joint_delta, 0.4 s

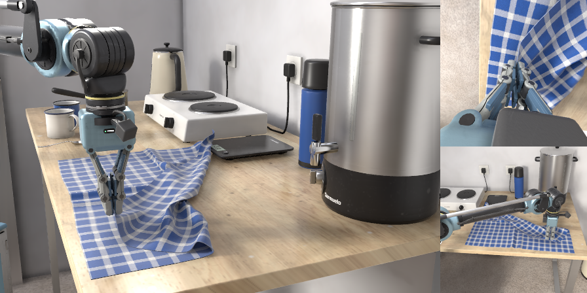R joints 17 37 91 1 89 -149, 1066 -248 947, 0 1 -100, 74 67 1, 2. Camera 1556 -955 1273, -36 89 -26, 93 38 0

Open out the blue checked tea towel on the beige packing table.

R499513448529459570498
